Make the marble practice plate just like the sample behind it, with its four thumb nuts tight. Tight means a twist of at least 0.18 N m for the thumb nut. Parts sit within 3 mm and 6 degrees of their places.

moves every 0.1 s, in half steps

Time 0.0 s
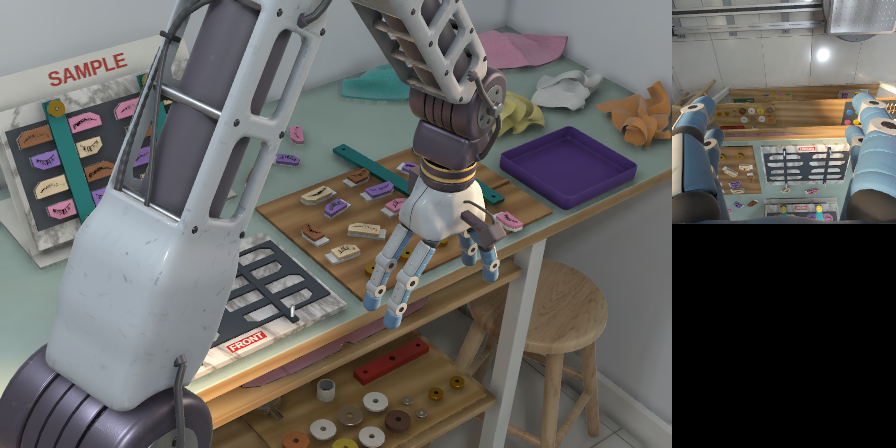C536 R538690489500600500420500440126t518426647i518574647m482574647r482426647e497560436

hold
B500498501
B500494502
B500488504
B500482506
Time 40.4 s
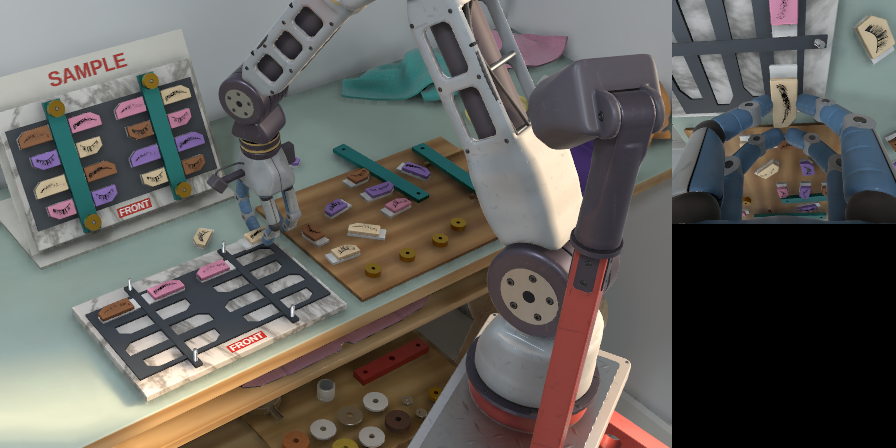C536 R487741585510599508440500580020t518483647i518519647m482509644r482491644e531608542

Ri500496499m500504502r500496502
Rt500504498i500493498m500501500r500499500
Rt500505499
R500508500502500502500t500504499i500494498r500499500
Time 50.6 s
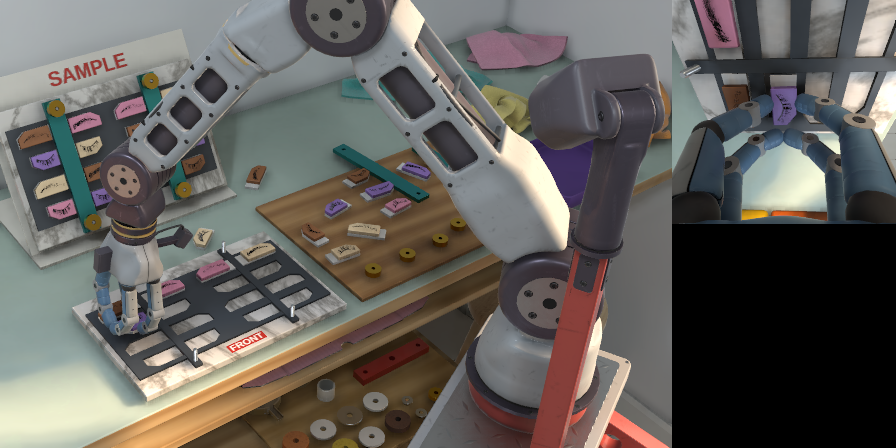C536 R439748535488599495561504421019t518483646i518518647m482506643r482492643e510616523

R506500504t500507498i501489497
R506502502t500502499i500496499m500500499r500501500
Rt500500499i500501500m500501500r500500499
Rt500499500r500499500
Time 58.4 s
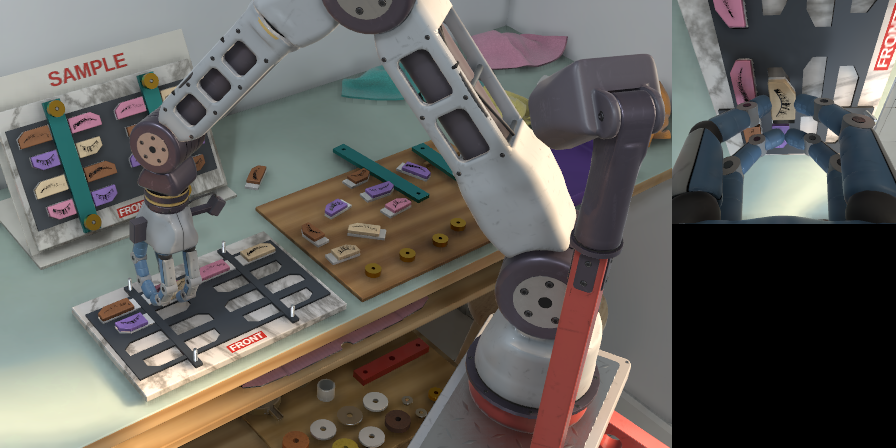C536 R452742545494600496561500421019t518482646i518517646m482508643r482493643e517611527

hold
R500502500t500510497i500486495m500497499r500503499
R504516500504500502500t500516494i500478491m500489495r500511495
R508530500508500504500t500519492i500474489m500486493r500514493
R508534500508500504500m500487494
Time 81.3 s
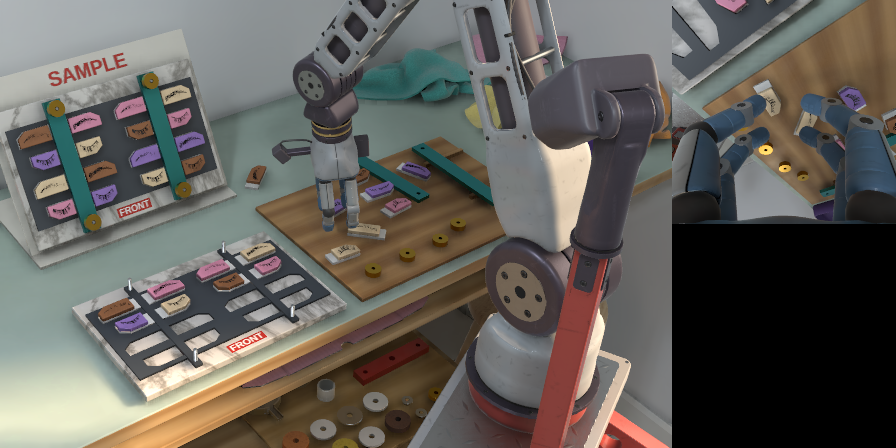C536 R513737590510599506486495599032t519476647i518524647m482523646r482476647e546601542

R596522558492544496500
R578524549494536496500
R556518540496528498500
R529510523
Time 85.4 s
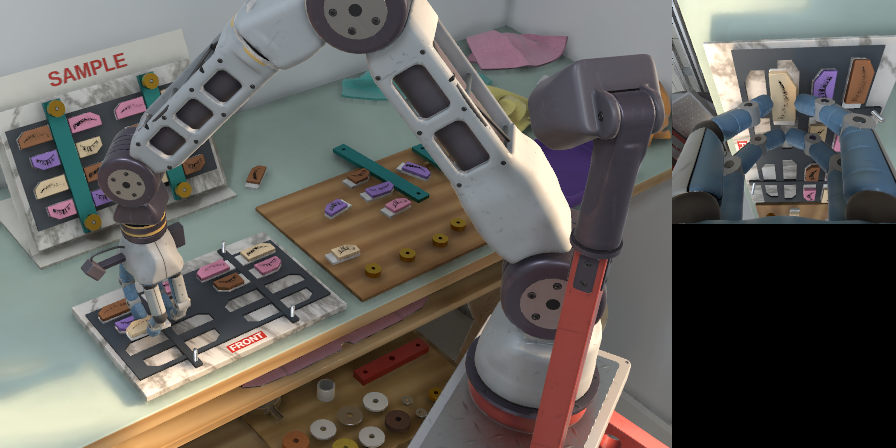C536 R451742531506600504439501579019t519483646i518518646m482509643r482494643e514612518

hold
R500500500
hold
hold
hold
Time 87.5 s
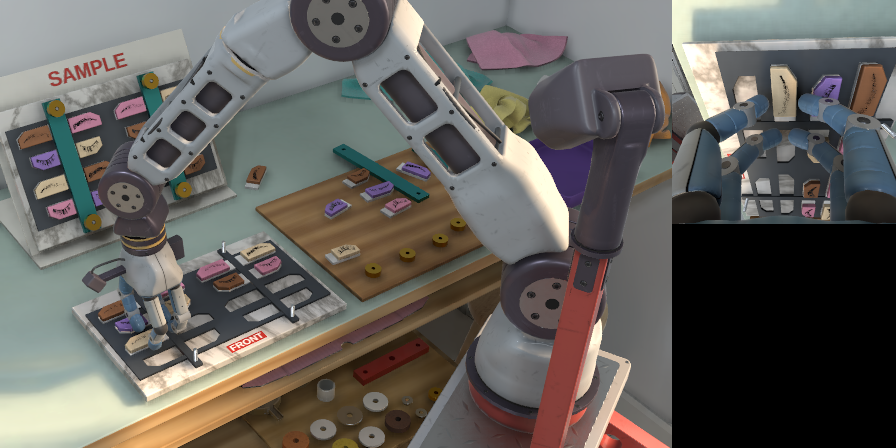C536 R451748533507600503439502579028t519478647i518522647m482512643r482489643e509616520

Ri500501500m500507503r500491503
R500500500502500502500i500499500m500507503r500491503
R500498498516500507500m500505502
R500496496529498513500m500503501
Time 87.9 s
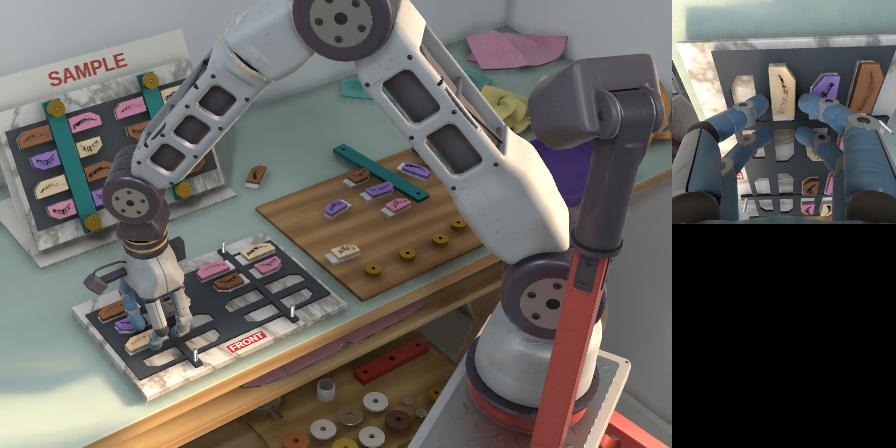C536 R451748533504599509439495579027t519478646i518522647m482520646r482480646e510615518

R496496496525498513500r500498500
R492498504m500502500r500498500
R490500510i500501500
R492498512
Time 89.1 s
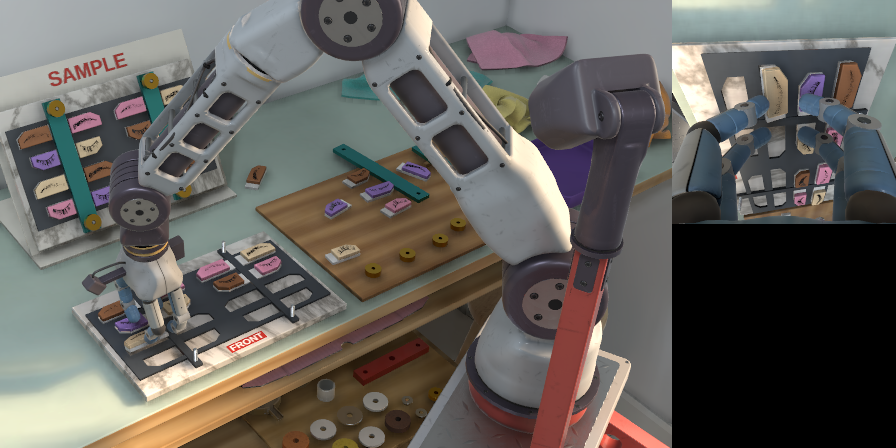C536 R449746534499599517439486578027t518479647i518522647m482522646r482478646e512613515

R502496492
R501494486t500501500
R502504488
R500518496t501499500
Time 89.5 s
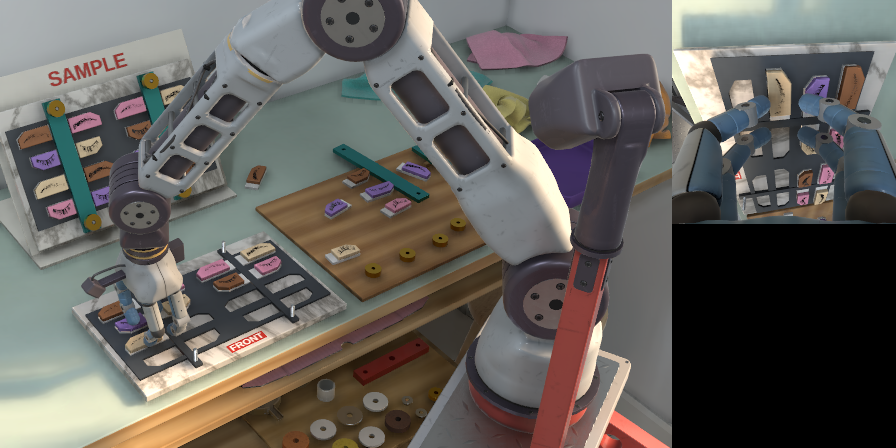C536 R449746532499599517439486578026t518480647i518522647m482522646r482478646e512613514

R500518500t501498500
R498506502
R494500506t500499500
R490500508
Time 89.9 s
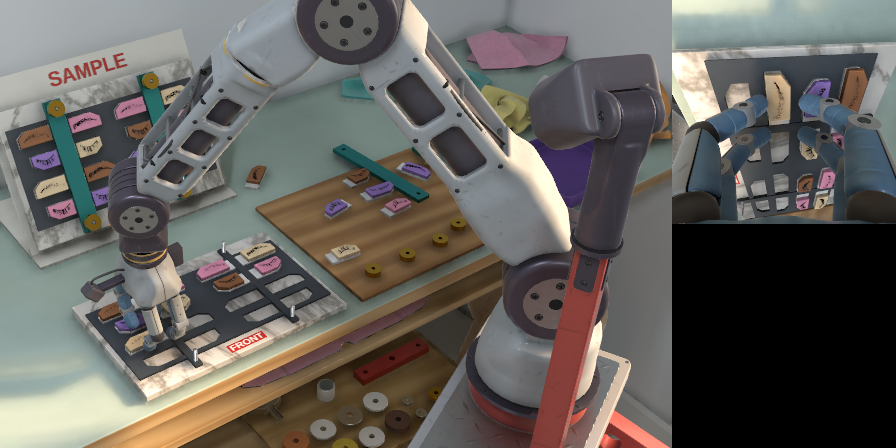C536 R449748532499599517439486578028t519478647i518522647m482522646r482478646e511614515

R496496504
R502488498
hold
R502496498
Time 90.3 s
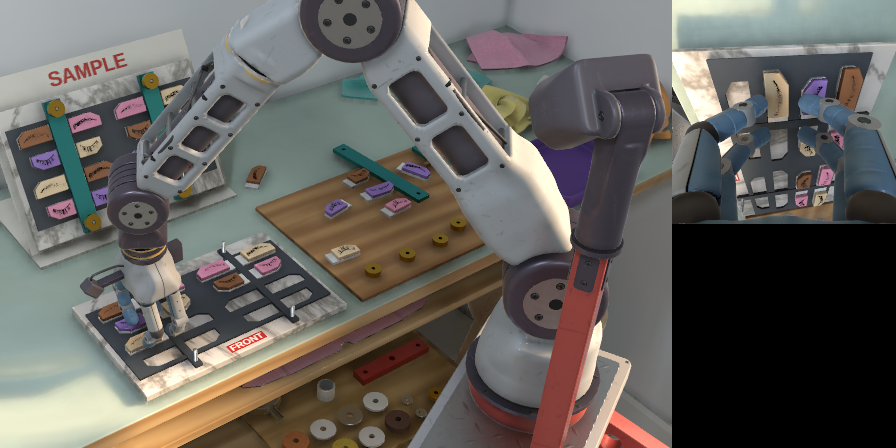C536 R449746533499599517439486578028t519477647i518522646m482522646r482478646e511614515

hold
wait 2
R502484504500496500500t500498500i500502500m500502500r500498500
R504470510498490498500
R515458531498486498500t500499500
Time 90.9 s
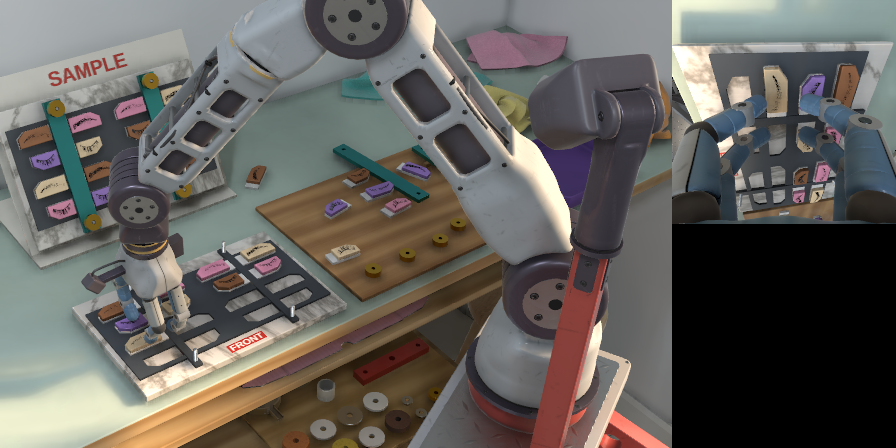C536 R449743533499599517436487576031t519476647i518523647m482523646r482477646e514612515

R526458559496482498500
R542466590496480498500
R548480614496480498500
R553490626498480496500
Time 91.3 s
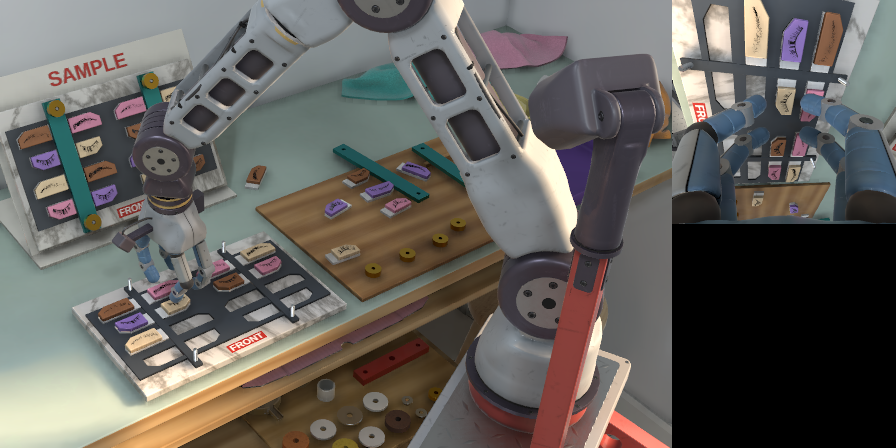C536 R456737550498599514427489567032t519476647i518524647m482524646r482476646e522607523

R557494626498480496500
R555496622498478496500
R553496620498478498500
R551498620498480498500
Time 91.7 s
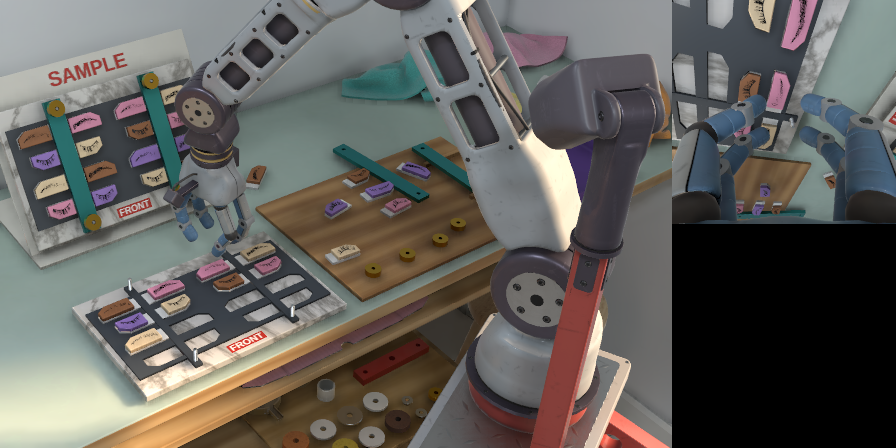C536 R468736574498599511417492556032t519476647i518524647m482524646r482476646e528607535

R553500622498480496500
R549498624500480496500
R545494624500480496500
R539494623500480496500
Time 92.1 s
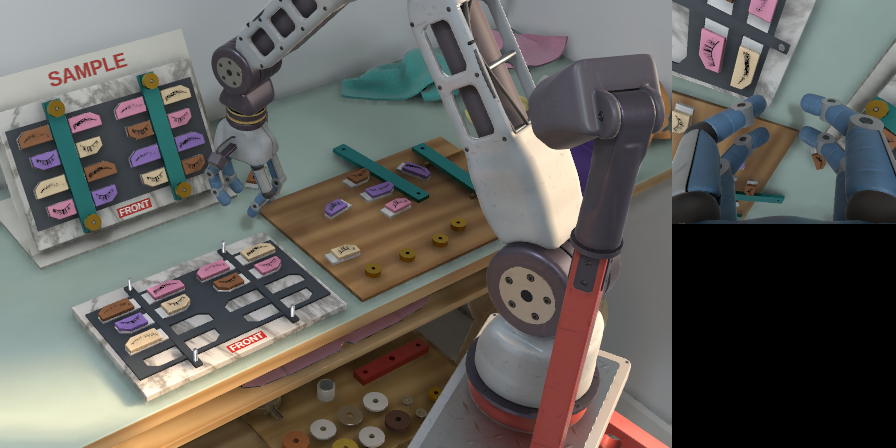C536 R478735599499600509410495544032t519476647i518524647m482524646r482476646e532609547

R533498623498478496500
R517502627498478496500
R501508632500480496500
R487520631500480496500
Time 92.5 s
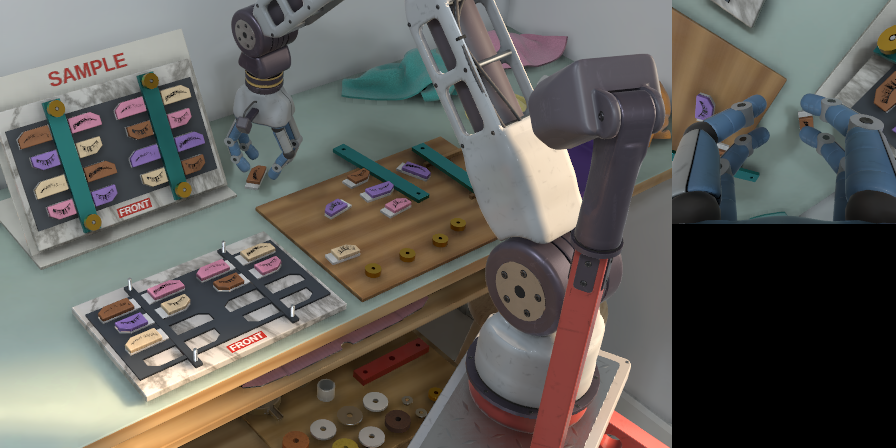C536 R482735625500600507405498530032t519476647i518524647m482524646r482476646e532618561

R483528623500480496500
R482532599500484498500
R485528571500488498500
R491518538
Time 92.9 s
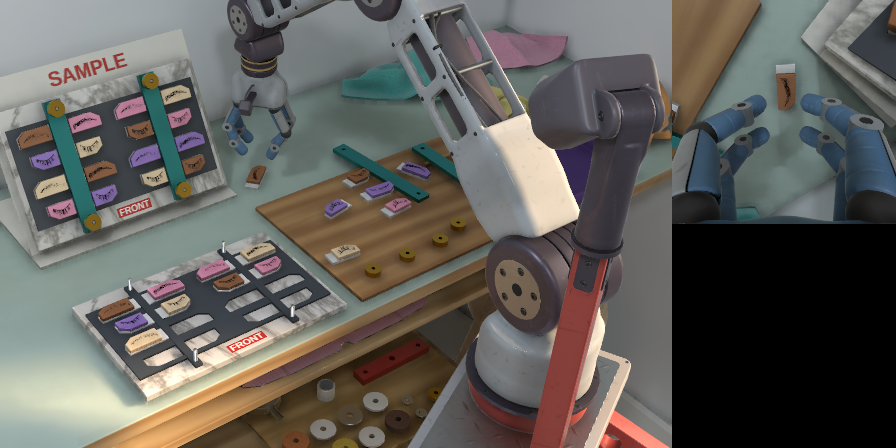C536 R479741645501600506402500519032t519476647i518524647m482524646r482476646e527632575

hold
hold
hold
hold
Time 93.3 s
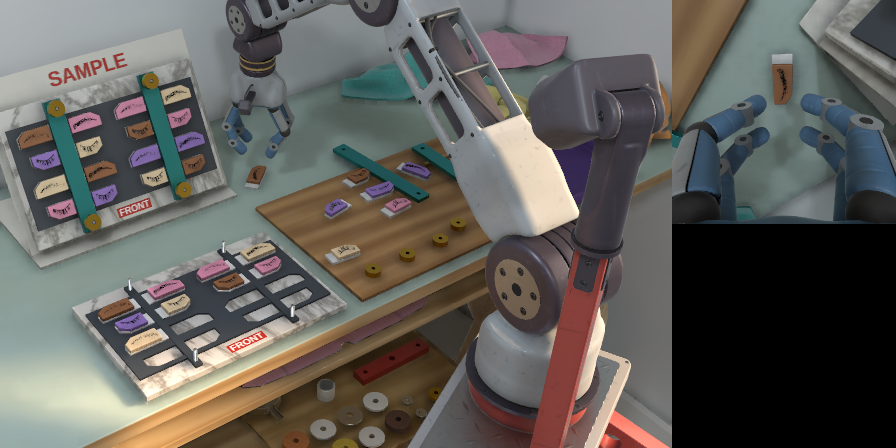C536 R479742647502600507402500518032t519476647i518524647m482524646r482476646e527634576

hold
R500528498
R500556496
R502564494500502500500
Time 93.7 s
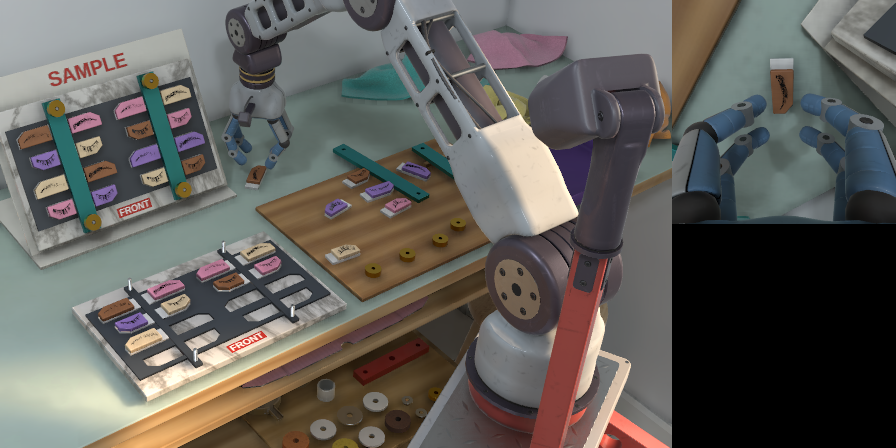C536 R479747647502600506402501518032t519476647i518524647m482524646r482476646e526636577

R502544496t500502500i500498500m500499500r500502500
R500526500t500505500i500495500m500496500r500505500
R498516502t500505500
Rt500505500i500495500m500496500r500505500
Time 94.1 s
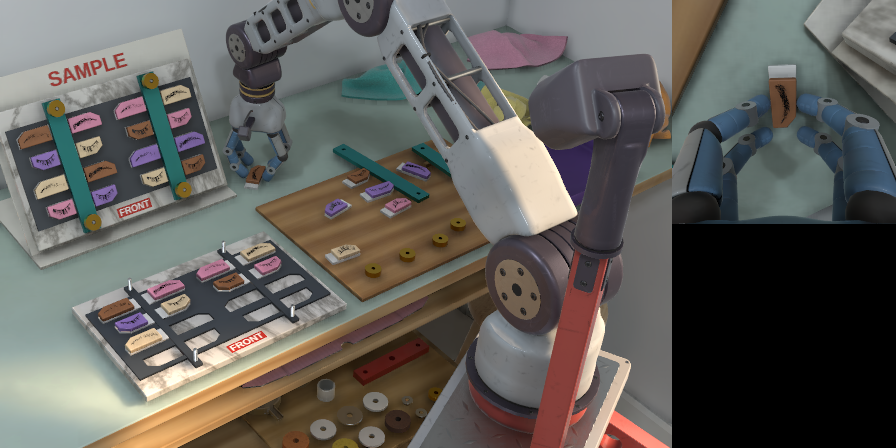C536 R479754647501600507402500519024t519480647i518520646m482521646r482481647e525639579

Ri500496500m500496500r500504500
Rt500501500i500499500m500499500r500501500
Rt500505498i500494498m500495498r500505498
Rt500508497i500489496m500491497r500510496
R500496498500502500500t500508497i500488496m500491497
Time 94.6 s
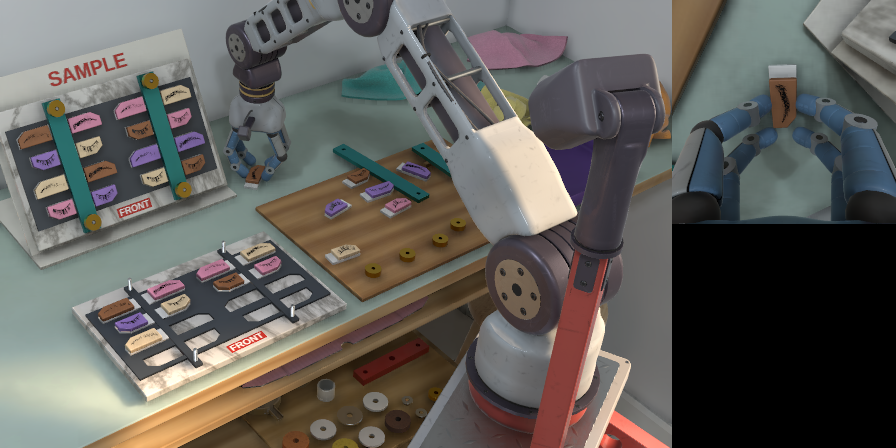C536 R479754647501600507402500519021t519482646i518519646m482516645r482485645e525639579

R500480498502506500500t500508497i500488496m500493498r500507498
R504456488502512500500t500509497
R507438474502518500500
R514432445502522500500
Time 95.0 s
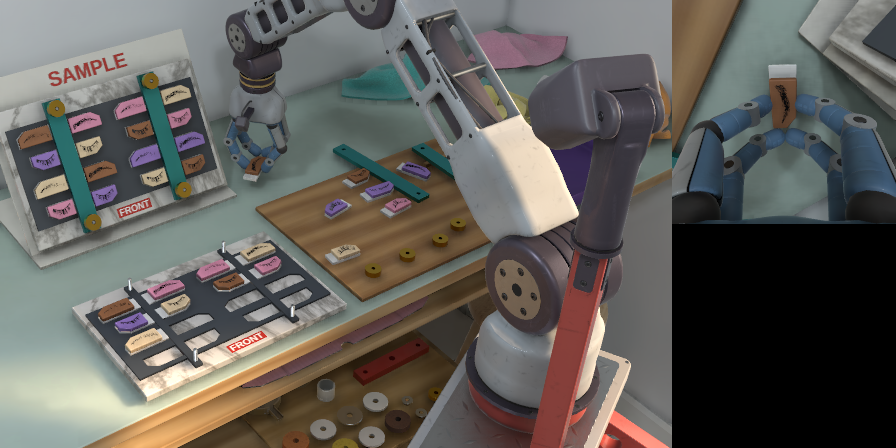C536 R479746644502600508404500526019t519483646i518518646m482508643r482493643e526633575

R519436413502522498500
R520452387502522498500
R513476375500524498500
R501496370500524500500
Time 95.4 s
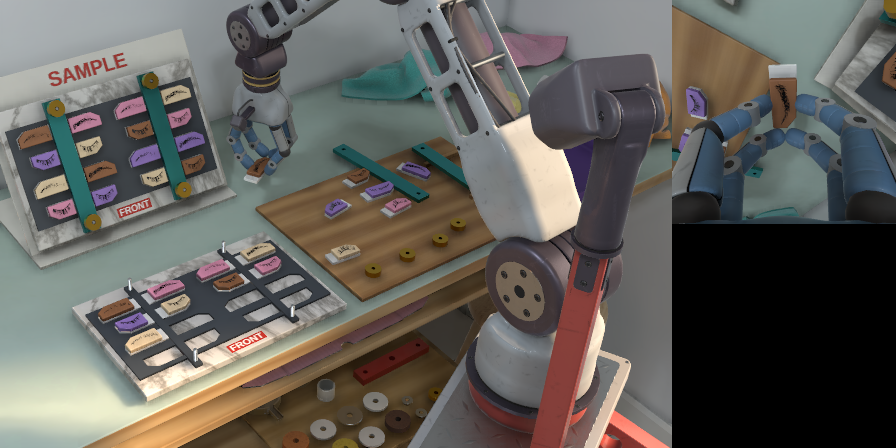C536 R483737624504600509409500542019t519483646i518518646m482508643r482493643e530618561

R487500368500524500500
R477500367500522498500
R473502365500522498500
R473502363500522498500
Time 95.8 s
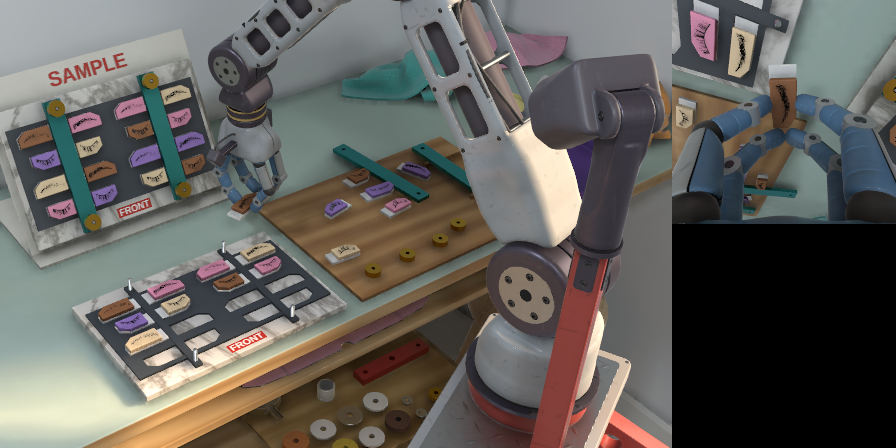C536 R479737597506599509417500556019t519483646i518518646m482508643r482493643e529611547

R475502365500524498500
R473502367500524500500
R471502369500524500500
R469508369500522500500
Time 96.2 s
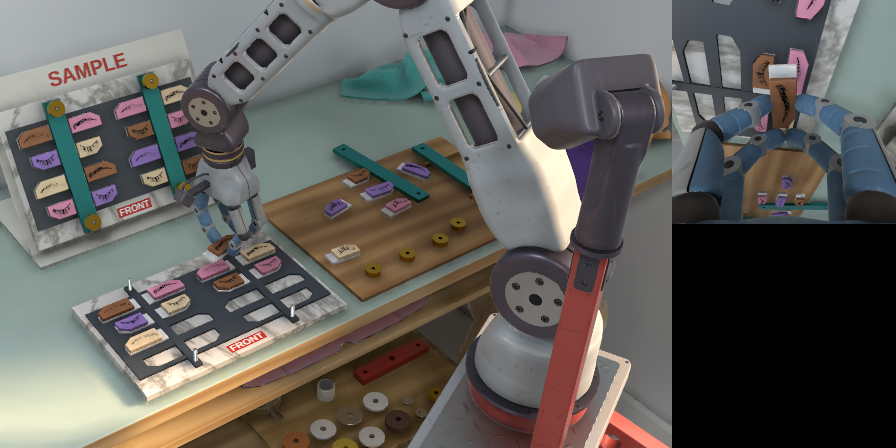C536 R473737570508599509427500569019t519483646i518518646m482508643r482493643e527607534

R467516371500522498500
R471520383500520498500
R478520409500516498500
R488514444498512500500
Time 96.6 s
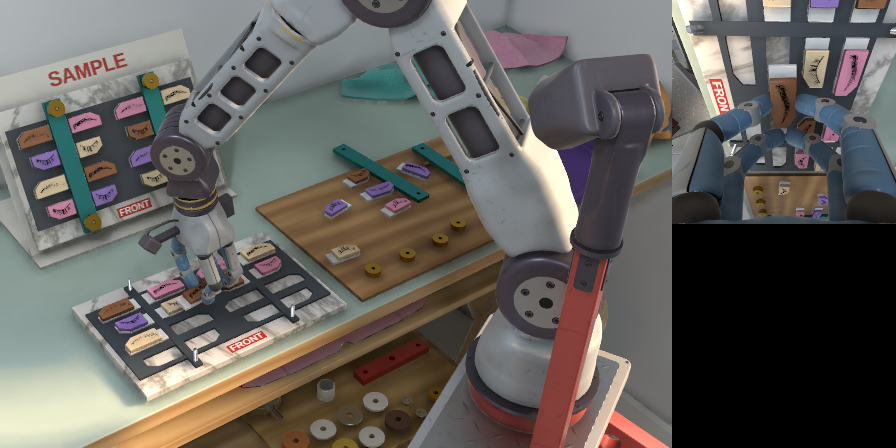C536 R467741546511599509437500578019t519483646i518518646m482508643r482493643e521608523

R493508476
R498502494
hold
hold
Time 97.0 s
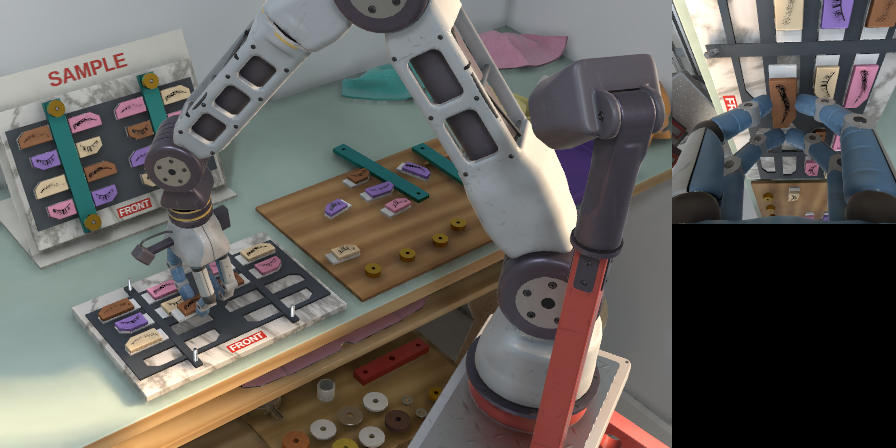C536 R467742543511599508439500579019t519483646i518518646m482508643r482493643e520608522

R502516502500500504500t500510497i500486495m500498499r500502499
R502534504502500506500t500511496i500484494m500496498r500504498
R504538504
R502528502t500510496i500485495m500497499r500503499
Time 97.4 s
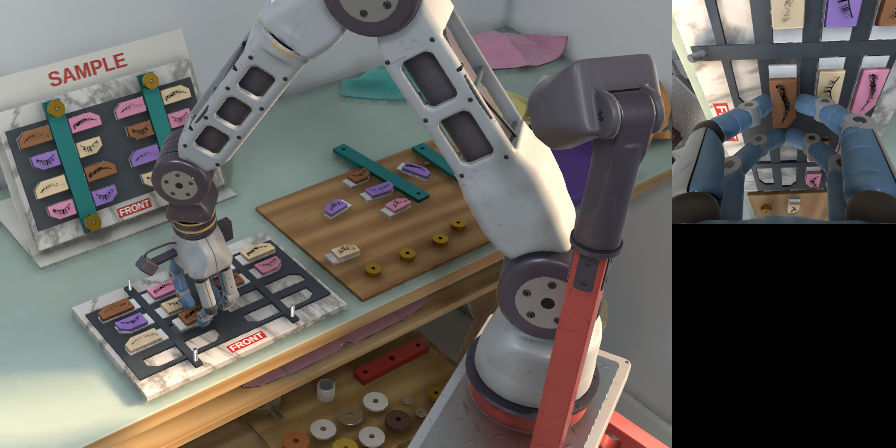C536 R467748544508599509439498579019t519483646i518518646m482507642r482494642e518610523

R498518498i500486496m500498500r500502500
R494510496t500509497i500487496m500499500r500501500
R494504494t500508497
R494504496t500506499i500490497m500499500r500500499
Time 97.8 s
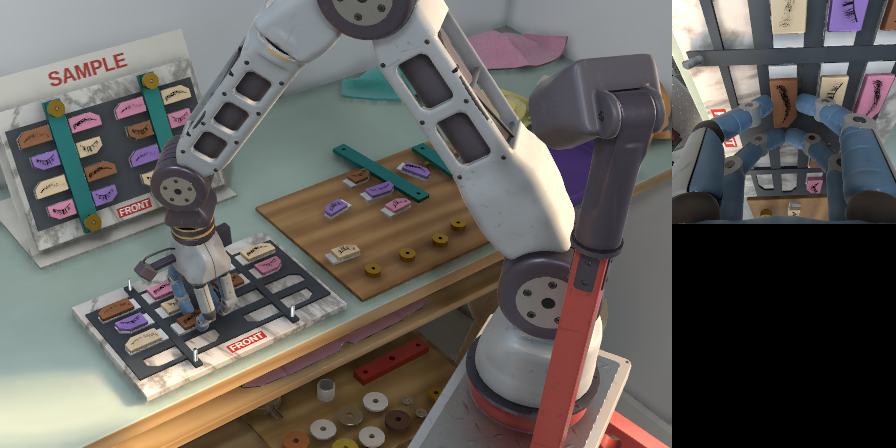C536 R466749543508599508439498579019t518484646i518518647m482508643r482494643e516611523

R494504496t500502500i500497499m500499500r500501500
Rt500499500i500501500m500501500r500500501
R498504498r500499500
Rt501499500m500501500
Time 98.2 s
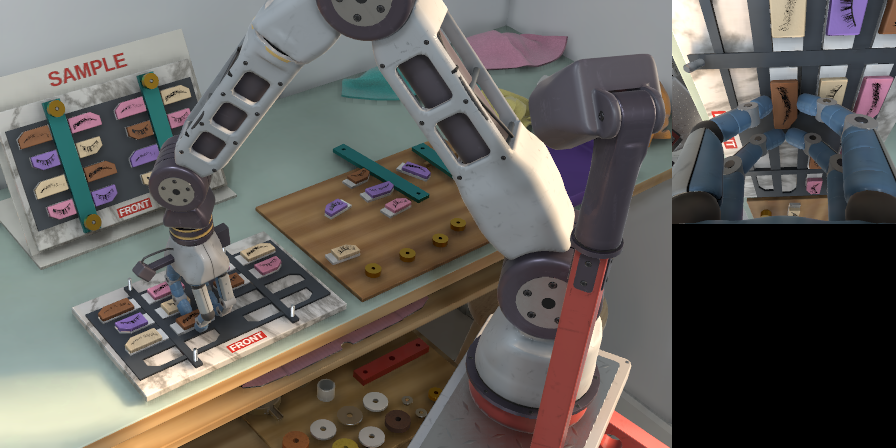C536 R466749543508599508439498579021t518483646i518520647m482509643r482493643e516611523

Rt501498500i500501500m500501500r500498500
Rt501496500i500503500m500503500r500497500
Rt500495500i500504500m500504500r500497500
Rt500495500i500505500r500497500
Rt500495501
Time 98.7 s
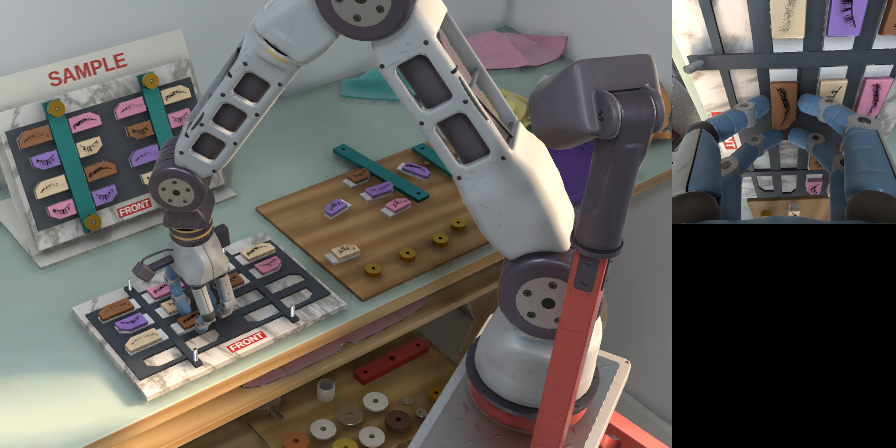C536 R466749543508599508439498579026t518479645i518522646m482512643r482490643e516611523

R500502500502500502500i500504501
R502498498510498510500t500501500r500499500
R502496498517496515500t500503500
R498496500513496514500
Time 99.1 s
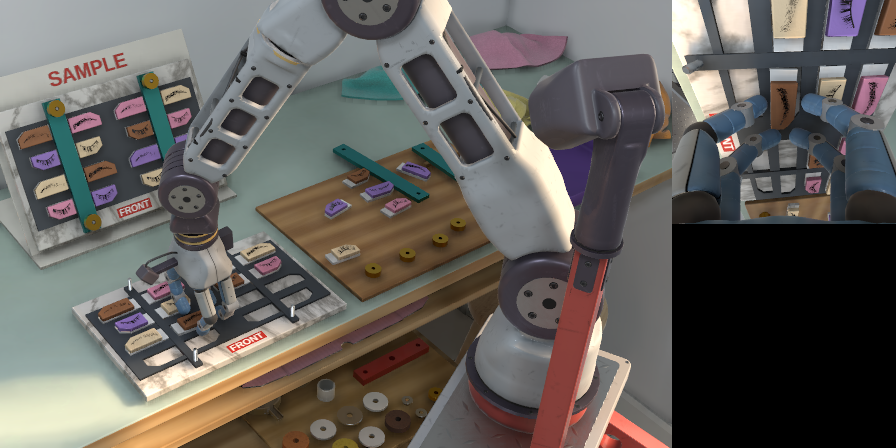C536 R466749543502599515439490578031t518478646i518525647m482513643r482489643e518610521

R494500506t500502500i500498500
R490500508i500497500
R488500510t500504499i500497500
R492494506t500506499
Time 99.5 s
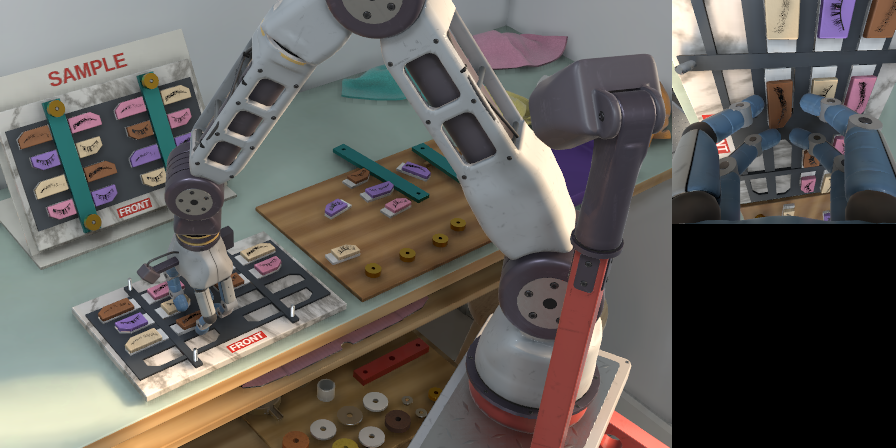C536 R465748544500599516438487577034t518473647i518523647m482513643r482489643e518609521

R498490500t500509498
R500490498t500512497
R500494500502502500500t500507498m500501501r500499501
Rt500499501m500504502r500495502
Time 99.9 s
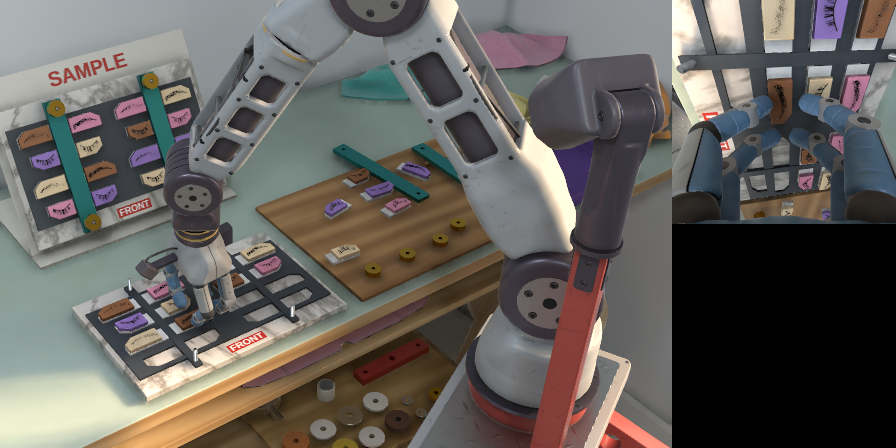C536 R464747544499599517438487578024t518482645i518522647m482513643r482489643e519609521

Rt500496501m500506502r500492502
Rm500506502r500492502
R502492502500510500500t500496501i500501500m500507502r500493502
R504476504498530500500t500497500r500495501
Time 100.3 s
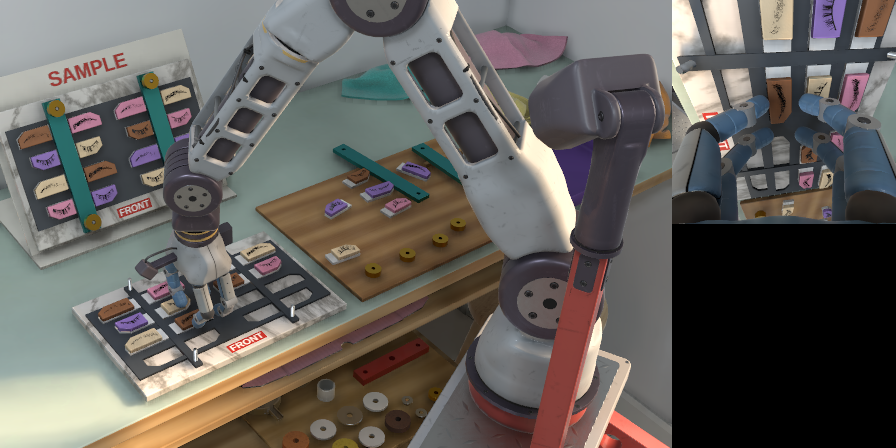C536 R465747544500599517440486579028t518478646i518522647m482520646r482480646e519609521

R513462520498556498500r500496501
R528456541496580496500i500501500m500502500
R545462568496596498500
R561472590496602498500
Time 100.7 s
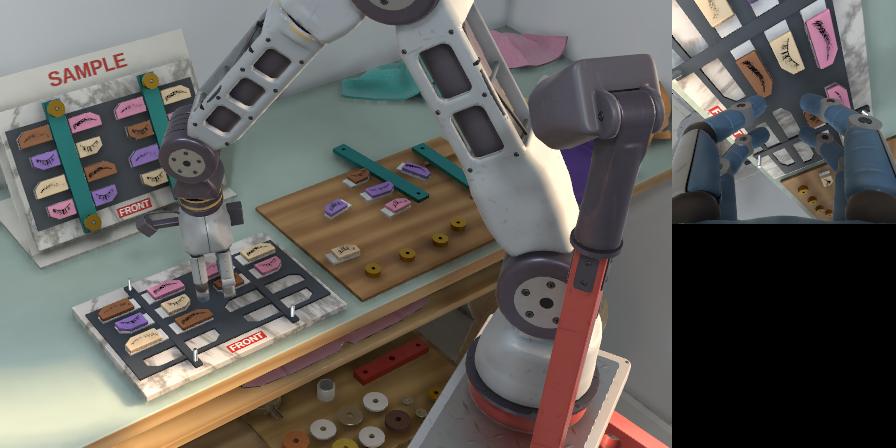C536 R469739549507599513477489597031t518476646i518523647m482523647r482476647e525606524

R568486603496604498500
R570496605496604500500
R570500603496602500500
R572502603496602500500
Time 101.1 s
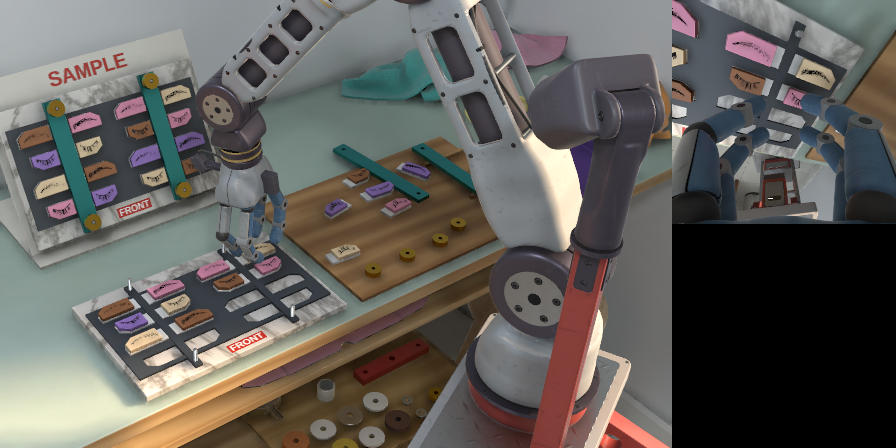C536 R484737572513599500555492583032t518476646i518524647m482524647r482476647e531606537

R576502605496602500500
R584502607498602502500
R586502607500602502500
R584502605500602504500
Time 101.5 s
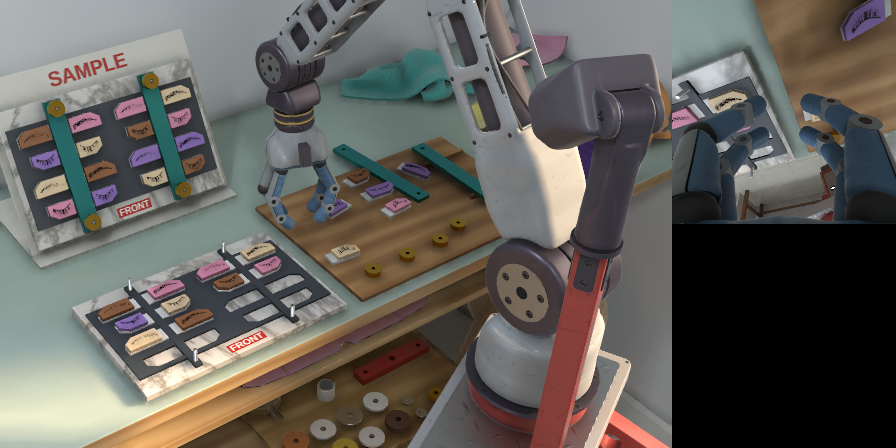C536 R501737593508599490597495526032t518476646i518524647m482524647r482476647e539607550

R578504603500602504500
R576502603500602504500
R574506601500602502500
R572508603502602504500
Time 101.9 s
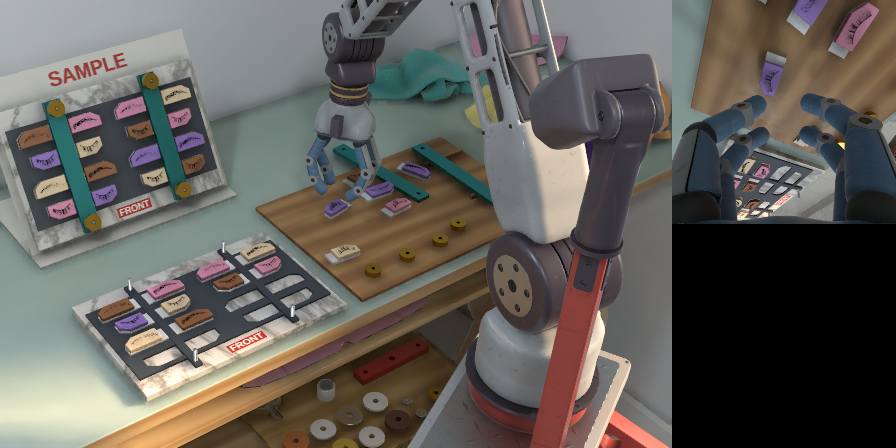C536 R514738611497599487593498464032t518476646i518524647m482524647r482476647e550609561

R564516594504590502500
R553520574502572502500
R534518547502546502500
R517508521502522500500
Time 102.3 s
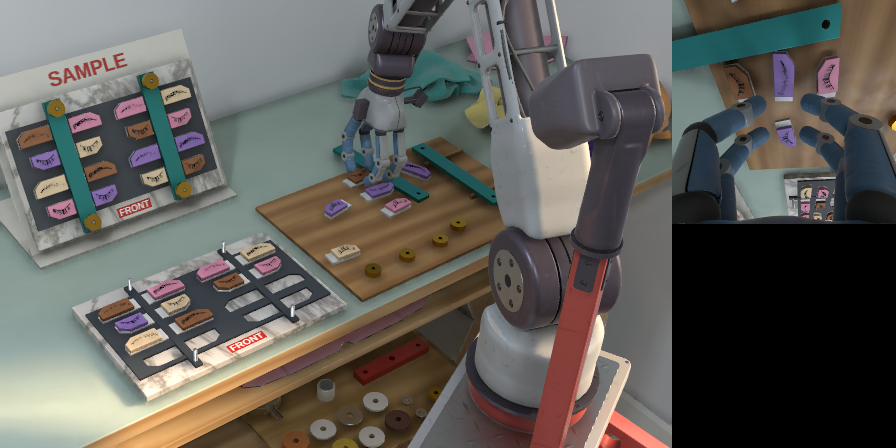C536 R527741629489599492555500417032t518476646i518524647m482524647r482476647e556613569

hold
hold
hold
R500524498500496500500
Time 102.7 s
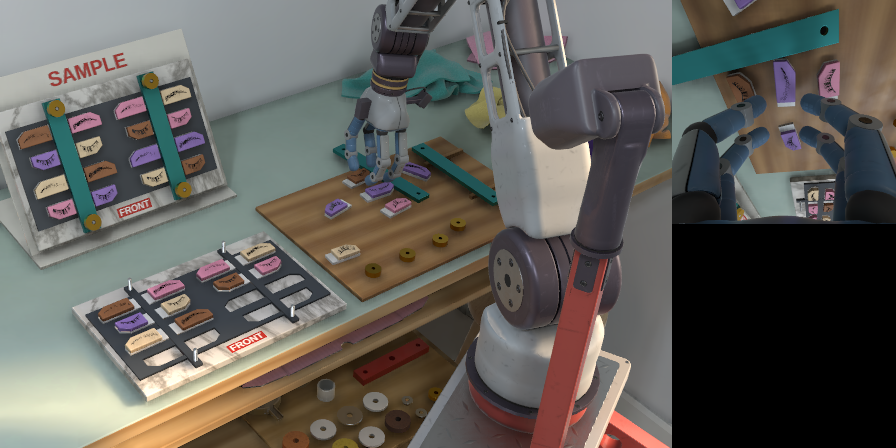C536 R528741629489599493553500415032t518476646i518524647m482524647r482476647e556613570

R500544498
R498552498500496500500
R498536498t500501500i500498500m500498500r500502500
R500526500t500504500i500494500m500495500r500505500
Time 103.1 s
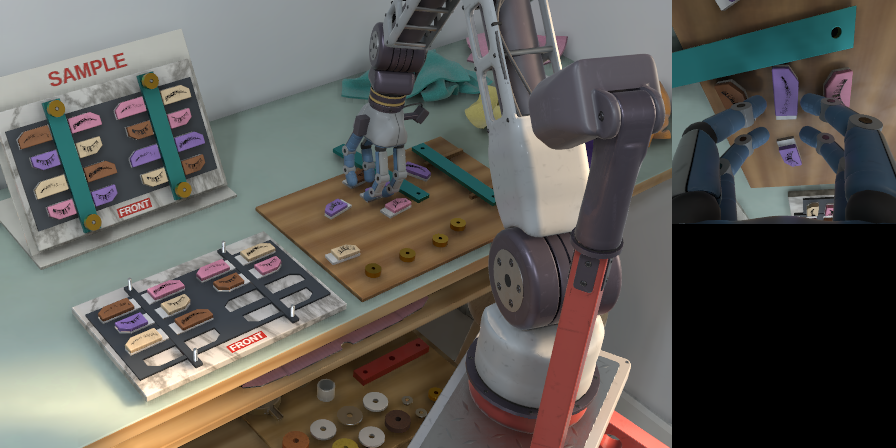C536 R527750629489599493555500417031t518476646i518524647m482523647r482476647e555617574

R502514500r500505500
R502508500t500504501i500494500m500495500r500505500
Rt500504500i500496500m500496500r500504500
Rt500502499i500496499m500497499r500504499
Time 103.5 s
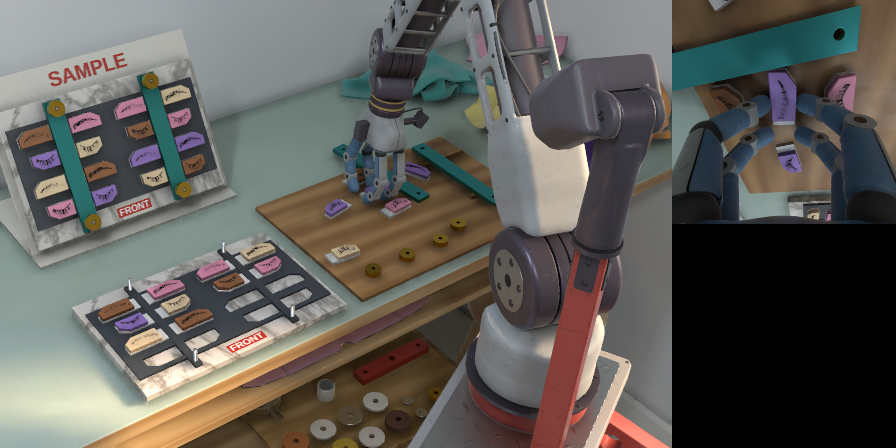C536 R528751629489599493555500417022t518481647i518519647m482518647r482482647e554618575

Rt500505498i500491497m500493497r500508497
Rt500507497i500486495m500489496r500511496
R500496500i500487496m500491497
R500484500t500508498
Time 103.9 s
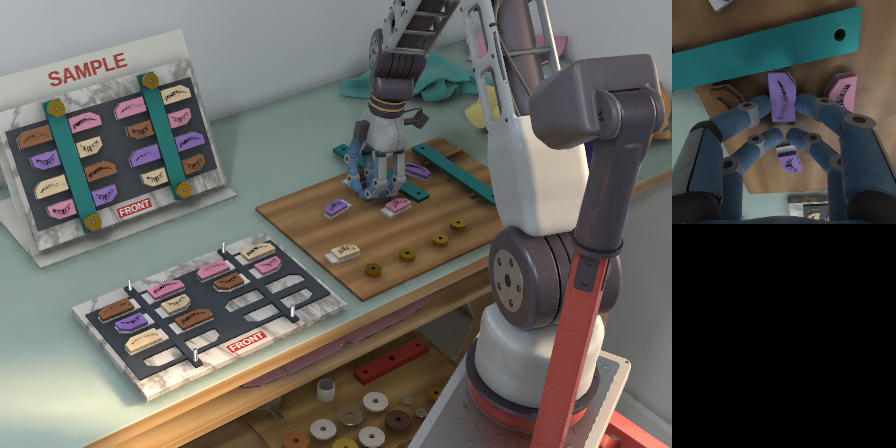C536 R528751629489599493555500417019t518482646i518517646m482508643r482492643e554618575

R498466492500490500500t500507498i500490497m500499500r500501500
R491450480500470500500t500504499i500494499m500504502r500496502
R481444463500444500500t500503499i500495499m500505502r500495502
R468450445500420500500
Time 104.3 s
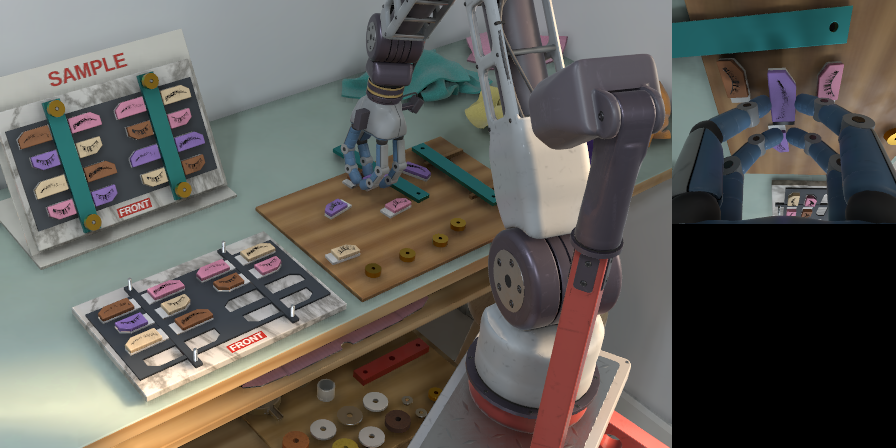C536 R526744626490599492566500425020t518481646i518518647m482509644r482491644e555613569

R457464432502404498500
R451476424502398498500t500504499i500493498m500500499r500500499
R447486420502398500500t500505498i500492497m500498499r500502499
R447492416500400500500t500506498i500491497m500497499r500503499
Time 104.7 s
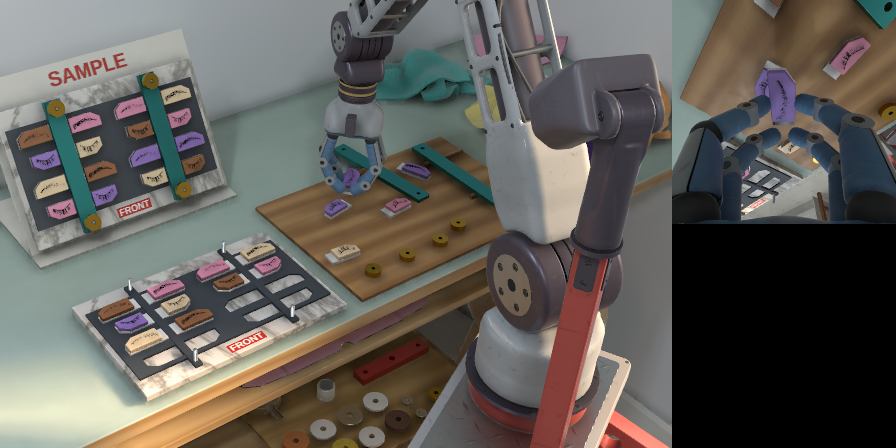C536 R517737611499599489599500490020t518481646i518517647m482511644r482489644e549608558

R445494412500400500500i500490497m500497499r500503499
R447494412500398500500t500507498i500489496m500496499r500504499
R451494414500398502500t500508498i500488496m500496499r500504499
R453496418500398502500t500508497
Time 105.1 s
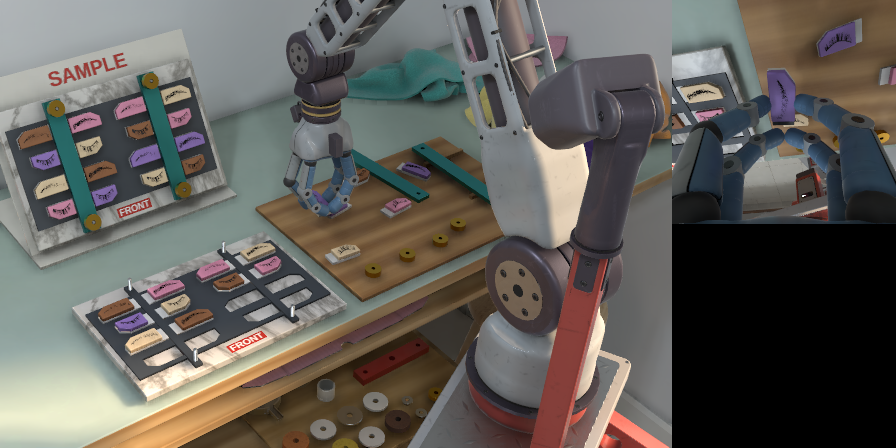C536 R506736593506599492582500557019t518481647i518517646m482507643r482493643e543605548

R453498418500398502500
R449502418500398502500t500507498i500490497m500500499r500500499
R447504420500400502500t500506498m500501500r500499500
R447508420500400502500
